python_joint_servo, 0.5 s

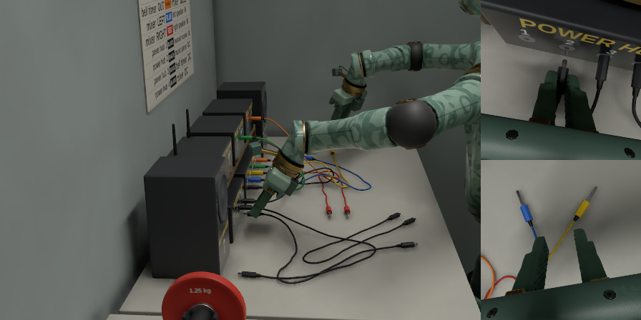R joints 99 29 -86 108 101 -119 136, 558 -124 114, 41 -15 -90, -34 -94 0, 30. L joints 108 77 -111 107 73 -64 79, 561 461 51, 53 17 -83, 31 -95 0, 10. Torso joints 229. Base. Camera -57 1758 622, 43 -85 -30, -90 -44 -4
right.servo_j([1.719, 0.514, -1.495, 1.885, 1.768, -2.071, 2.375])
right.gripper.move(0.030)
left.servo_j([1.880, 1.344, -1.932, 1.866, 1.280, -1.114, 1.377])
left.gripper.move(0.010)
torso.move(0.229)
base.move(0.000, 0.000, 0.000)

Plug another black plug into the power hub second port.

left.servo_j([1.864, 1.332, -1.931, 1.845, 1.238, -1.082, 1.384])
left.gripper.move(0.000)
